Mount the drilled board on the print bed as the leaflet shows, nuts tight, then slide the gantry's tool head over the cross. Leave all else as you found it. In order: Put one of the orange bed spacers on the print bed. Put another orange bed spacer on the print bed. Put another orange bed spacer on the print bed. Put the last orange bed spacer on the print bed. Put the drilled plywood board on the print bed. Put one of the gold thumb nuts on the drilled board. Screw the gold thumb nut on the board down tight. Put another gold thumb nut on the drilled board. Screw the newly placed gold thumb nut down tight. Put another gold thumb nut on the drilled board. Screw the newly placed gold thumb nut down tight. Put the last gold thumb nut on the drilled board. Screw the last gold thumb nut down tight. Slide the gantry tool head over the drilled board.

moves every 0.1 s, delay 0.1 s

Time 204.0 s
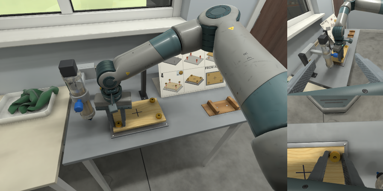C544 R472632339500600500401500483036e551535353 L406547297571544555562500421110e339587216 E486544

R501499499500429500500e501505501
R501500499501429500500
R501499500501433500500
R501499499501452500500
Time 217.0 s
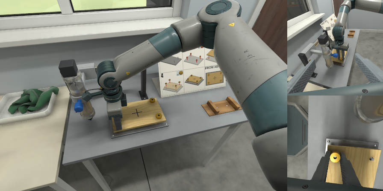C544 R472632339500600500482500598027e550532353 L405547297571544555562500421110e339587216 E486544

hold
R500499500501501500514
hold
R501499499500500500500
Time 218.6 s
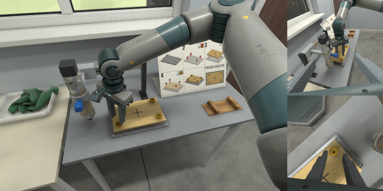C544 R472621341493600502420493559041e556528352 L406547297571544555562500421110e339587216 E486544

R501473511500518515500
R501474511499518515500
R500475511499518515500
R499476512499518516510
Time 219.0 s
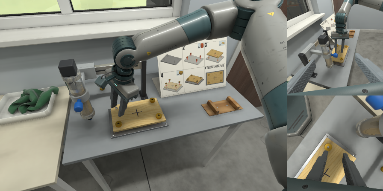C544 R472612344476597505436481575041e569526351 L405546297571544555562500421110e339587216 E486544

R498477512498518516500
R497478513498518516500
R497480514497518515500e526504495
R495484517498518515500
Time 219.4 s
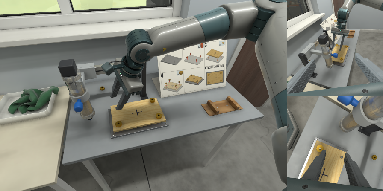C544 R471604349461591510458472587051e580527349 L405546297571544555562500421110e339587216 E486544

R493489520498518516500
R490497523499518516500
R489504527499518516500
R487510530499518516500
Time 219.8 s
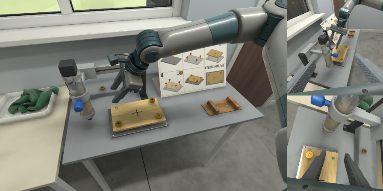C544 R468601356448584518483469594051e587530348 L405546297571544555562500421110e339587216 E486544

R486514532499518516500
R486518534499517517500e505543504
R485520535500517517500
R485523536500516518500
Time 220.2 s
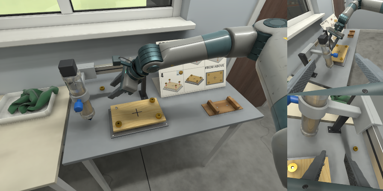C544 R463606367438573528508470595051e589542349 L405546297571544555562500421110e339587216 E486544

R484524537500516519500
R483526538499515520500
R483527539499514520500e495568494
R483529539499514520500e492571490
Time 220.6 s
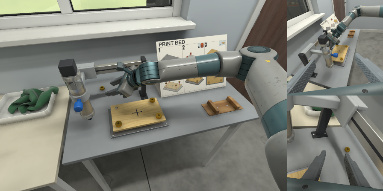C544 R457615380430560539531476592051e589561350 L405546297571544555562500421110e339587216 E486544

R482529539499513520500e489573486
R482530539499512521500e485578481
R481530540499511521500e479586474
R481529539499510520500e473590467
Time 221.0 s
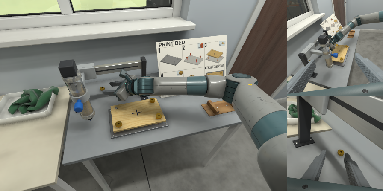C544 R451625394425544549549487586051e586585346 L405547297571544556562500421110e339587216 E486544

R480527536499509517500e466584465
R484522529500507513500e467564470
R490513517500504508500e477538480
Re488519489
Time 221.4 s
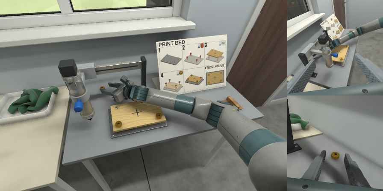C544 R444634405422531555557499582051e576610336 L405546297571544555562500421110e339587216 E486544

R500500502
hold
hold
R496501503
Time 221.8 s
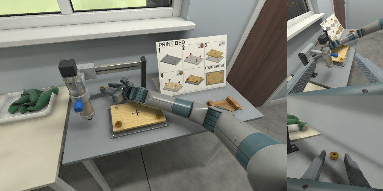C544 R444635406422529556558500581051e574615334 L405547297571544555562500421110e339587216 E486544

R492504506e485507497
R488506508e479511496
R487507508e477512494
R487506509e477511495
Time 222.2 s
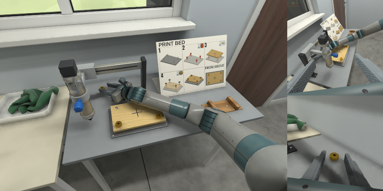C544 R441637408422529556558500581051e570617333 L405547297571544555562500421110e339587216 E486544

R488506508e478509495
R491504506e482508496
R494504503e487506496
R495506500
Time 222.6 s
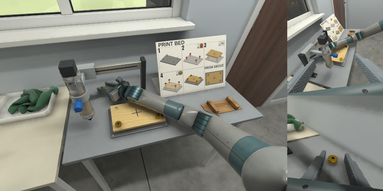C544 R437637413422529556558499581051e563620332 L405546297571544556562500421110e338587217 E486544

hold
hold
R494506494499499500460
R494506493499499500460
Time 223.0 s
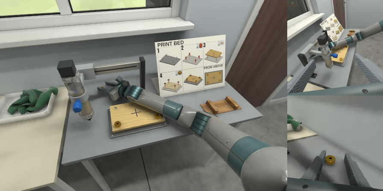C544 R437638414423528557559499581051e561620332 L405547297570544555562500421110e338588217 E486544

R493506493499499500463
R494506493
hold
hold
R494505492e495507495
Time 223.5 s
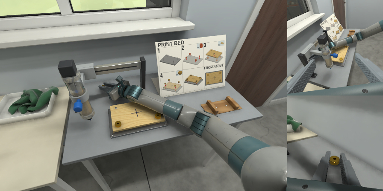C544 R436637414422528557559499581027e561620332 L405547297570544556562500421110e338587217 E486544

R494504492e495508494
R493503491e494508494
R492503490
hold
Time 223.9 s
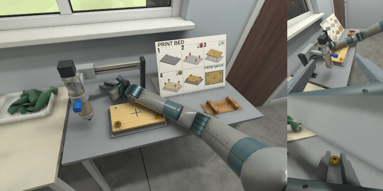C544 R437637414422528557559500581027e561621331 L405547297570544555562500421110e338587216 E486544

hold
hold
R497499479499497499500
R503493467498494497500
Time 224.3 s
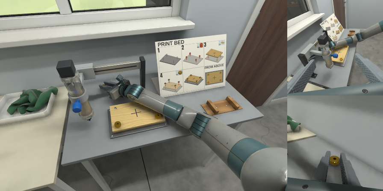C544 R437636414423528557559499581027e560622330 L405546296570544555562500421110e337587216 E486544

R509484451497489494500
R515473439497485492500
R519470438497481492500e548453524
R519476436496479493500e547449523
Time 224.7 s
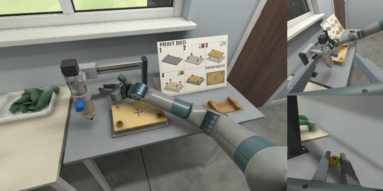C544 R441632401419534549551498586027e572618332 L406546296571544556562500421110e339587216 E486544

R521478435496482495500
R523478432496487498500
R531478436498494503500
R538481444500500508500e544519469
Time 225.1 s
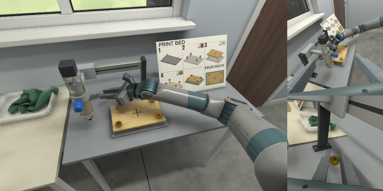C544 R448623377414541530532499595027e586607336 L405547297571544555562500421110e339587216 E486544

R538491459502502510500
R532500472503501509500
R520505484502500506500
hold
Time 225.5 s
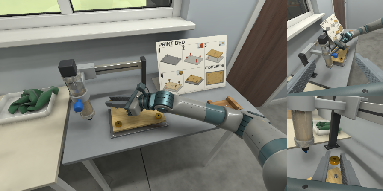C544 R459620364411532532534501594027e600613325 L405546297571544555562500421110e338587216 E486544

hold
R501499499
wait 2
R504502502501500501500
R506506505501501501500
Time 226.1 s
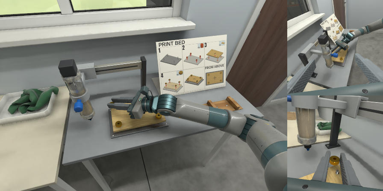C544 R461621363410530532533501594027e603615322 L405547297571544555562500421110e339587216 E486544

R509509507501501501500
R509509506501501501500
R507508505
R504506502
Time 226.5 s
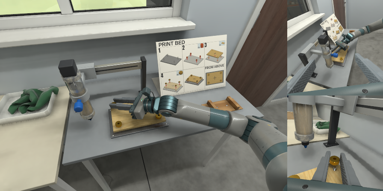C544 R463624365410529533534500594027e605615321 L405547297571544555562500421110e339587216 E486544

R501504500
R501504499
R501505499
R501506499
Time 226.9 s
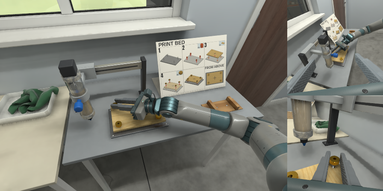C544 R463625366410528533534500594027e605616320 L405547297571544556562500421110e339587217 E486544

R501507499
R500508499
R501509499
R501509499499500498515
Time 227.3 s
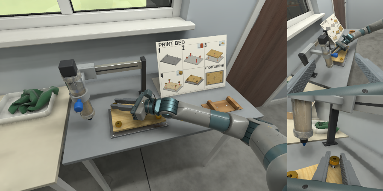C544 R463625366410527533534499594027e605616320 L405547297571544556562500421110e339587217 E486544

hold
hold
hold
hold
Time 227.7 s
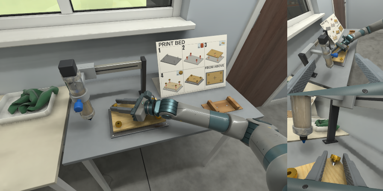C544 R463628366410528533534500594042e605617319 L405547297571544555562500421110e339587216 E486544

hold
hold
hold
R506492499499500499506
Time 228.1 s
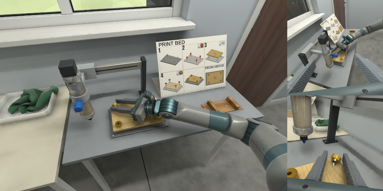C544 R463628366410529533534500594042e605617319 L405547297571544555562500421110e339587216 E486544

R513484499498501498500e510485506
R522477501495502494500e516472512
R528476504492503490500e517462517
R531478509489505486500e514456521
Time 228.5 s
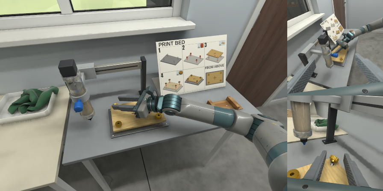C544 R468623366412534533536502593048e608613321 L405547297571544555562500421110e339587216 E486544

R531482511488506484500e509455523
R528485512487507483500
R525488511487507482500
R520489509487507482500
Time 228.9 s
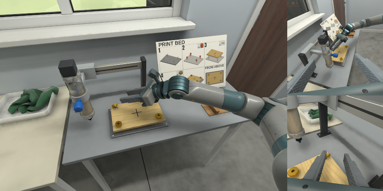C544 R477617369420551533542507590048e612598328 L405547297571544555562500421110e339587216 E486544

R515491507487508482500
R507493505487509482500
R499495502487509482500
R488498498488509482500
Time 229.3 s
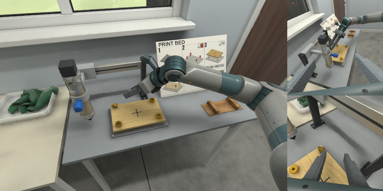C544 R482614372438573530554511584048e606587336 L405546297571544556562500421110e338587216 E486544

R480501496489509481500
R475505494489510481500
R473507493489510481500
R473510492489510481500
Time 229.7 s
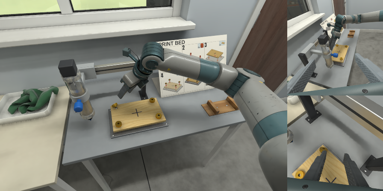C544 R475615371459588524565509576048e588580347 L405547297571544555562500421110e339587216 E486544

R473512492490509482500
R474516493490509482500
R477518493491508484500
R484514495494506489500
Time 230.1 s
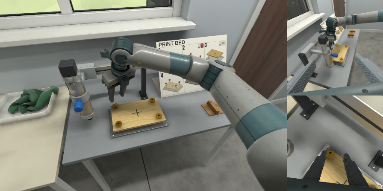C544 R466620369481597516574504567048e564575352 L405547297571544555562500421110e339587216 E486544

hold
hold
hold
hold
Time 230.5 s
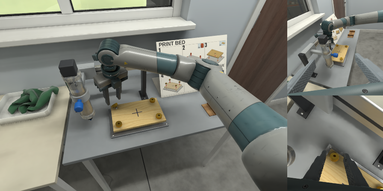C544 R463623368489599513577501564048e554574353 L406547297571544555562500421110e339587216 E486544

hold
hold
R501505499
R501511499501499500500
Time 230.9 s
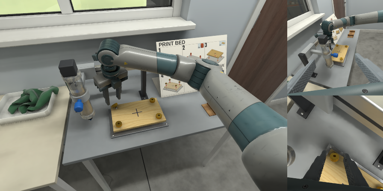C544 R463623368488598513576501564048e554574353 L406547297571544555562500421110e339587216 E486544

R501516499
R501517498
R501513498
R501508499
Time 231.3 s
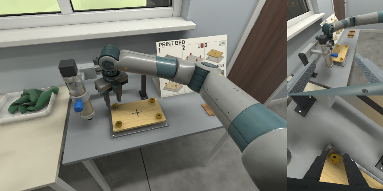C544 R463627368489598513576500565048e554577352 L406547297571544555562500421110e339587216 E486544

hold
hold
hold
R501499499500500500460
R501499499500500500460
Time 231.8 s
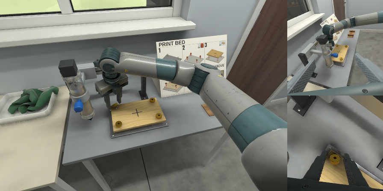C544 R463630368488598513576500565048e554578352 L406547297571544555562500421110e339587216 E486544

R501499499500500500460
R501499499500500500490
R501498500500500500490
R501495500500500500490
R500491501
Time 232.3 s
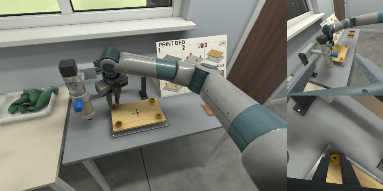C544 R463630368489598513576500565027e554578352 L406547297571544555562500421110e339587216 E486544

R499488501
R499488501
hold
hold
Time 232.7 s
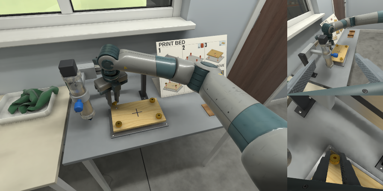C544 R463627368489598513576500565027e553576352 L406547297571544555562500421110e339587216 E486544

hold
hold
R501488499502498503500
R501478499505496507500
R500475500508494512500
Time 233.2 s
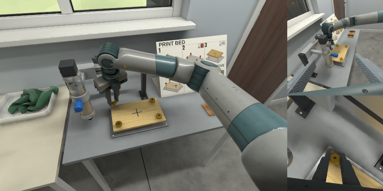C544 R462625368488598514576500565027e554576352 L406547297571544555562500421110e339587216 E486544

R500481500510492515500
R500487500511490517500
R501491499512490518500
R501493498513490519500
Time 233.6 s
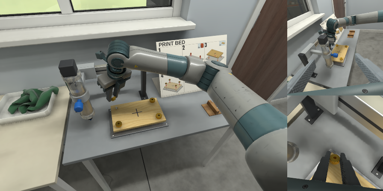C544 R462619369472593522569504572027e563576352 L406546297571544555562500421110e339587216 E486544

R502494497513491519500
R503496496513491519500e544522485
R504497496513491518500e544524482
R504498495513491518500
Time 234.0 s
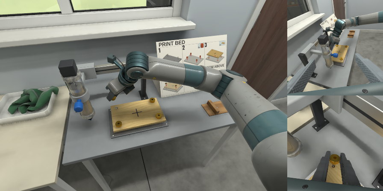C544 R462617368450581531560506580027e578584348 L405546297571544555562500421110e339587216 E486544

R504498495514491518500
R504498495514492519500
R504498495514492518500
R504505495513493517500
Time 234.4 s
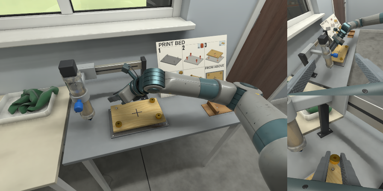C544 R463617367431563537550505586027e592593341 L405547297571544555562500421110e339587216 E486544

R503511495512494515500
R502511496508496510500
hold
hold
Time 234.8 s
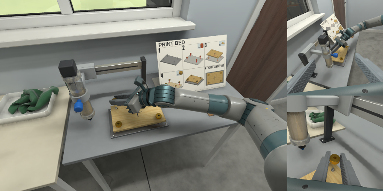C544 R464619366419545538543500590027e601604331 L405547297571544555562500421110e339587216 E486544

hold
hold
hold
R502504499
R502510499
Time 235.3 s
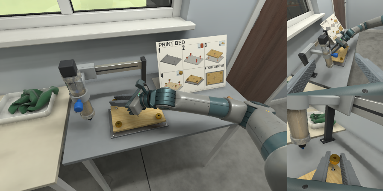C544 R464620365418543538543500590027e602605330 L405547297571544555562500421110e339587216 E486544

R503514499e503506495
R503515499501500501500e502506495
R502512500e502505496
R501508500
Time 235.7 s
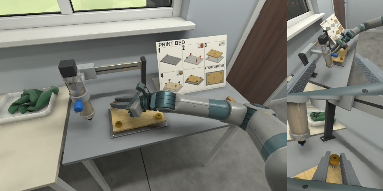C544 R464624365418543538543500591027e603606329 L405547297571544555562500421110e339587216 E486544

R501505500500500500500
R501504499
R501503499
R501503499
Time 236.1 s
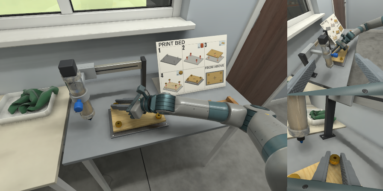C544 R464626366418543539543500590027e603607328 L405547297571544555562500421110e339587216 E486544

R501502499
R501502499
R501501500
R501501500500500500515
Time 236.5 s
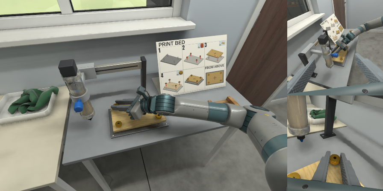C544 R464628365418543538542500591027e603608328 L405547297571544555562500421110e339587216 E486544

hold
hold
hold
R501499499
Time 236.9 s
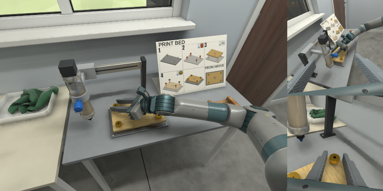C544 R464628366418543538542500591042e603608328 L405547297571544555562500421110e339587216 E486544

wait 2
R511488495500500498500
R521477491499499495500
R525469490498498488500
R522470491496497482500
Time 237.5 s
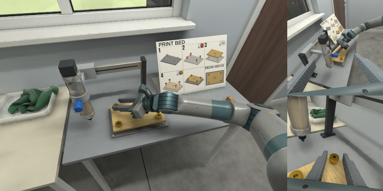C544 R468624364420546538542499591042e605605328 L405547297571544555562500421110e339587216 E486544

R516474494495496478500
R512478496494495477500e482441534
R509480497494494476500e475442533
R506482497494494476500e469445531
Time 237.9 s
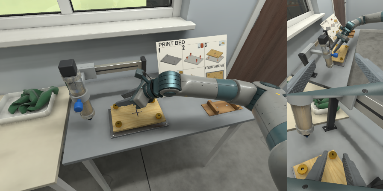C544 R473616362432566532537494593042e604588338 L405547297571544556562500421110e339587216 E486544

R503485498494494476500
R500489499493494477500
R496494501493494477500
R493500502493493477500
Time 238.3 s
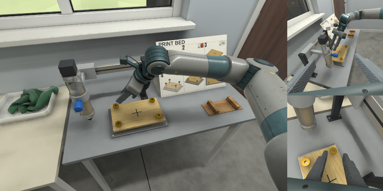C544 R474611362450584522529492595042e593571347 L405546297571544556562500421110e339587216 E486544

R490507502493493477500
R489512503493493477500
R489518503493493478500
R489523504493493478500
